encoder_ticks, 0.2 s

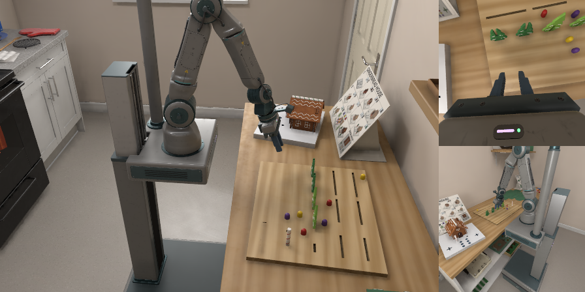R joints -8 11 -5 145 -48 4 58, 429 6 158, 37 -4 -93, -13 -99 -1, 28. Torso joints 603. Base. Camera 359 -1272 984, -10 83 -55, 99 11 -1
1958,2172,1991,3697,1503,2090,2710,28,603,0,0,2048

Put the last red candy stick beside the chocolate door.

2141,2178,2097,3689,1528,2085,2598,28,603,0,0,2048
